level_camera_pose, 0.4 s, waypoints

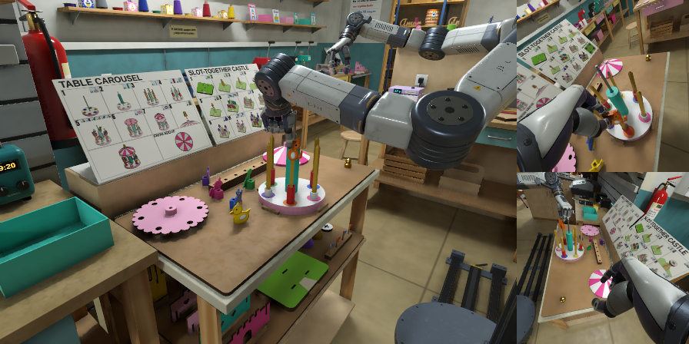R 328 109 1291, 13 92 -36, -93 -1 -36, 21, tips 15 22 124, 15 72 125, 6 43 74, -10 41 66, -21 39 59. L 78 248 786, 18 98 9, 10 7 -99, 0, tips 18 -38 124, 20 -52 126, 6 -45 63, -10 -43 56, -22 -42 51. Base. Camera 471, 0 39 92, 100 0 0
R582527573513592464407499464021t500500500i500500500m500500500r500500500l500500500 L519562447518598509510507401000t500500500i500500500m500500500r500500500l500500500 B500500500

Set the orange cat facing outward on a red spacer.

R582527573513592463407498464021 L520570447518598509510507401000t504486494i499515494l501501501
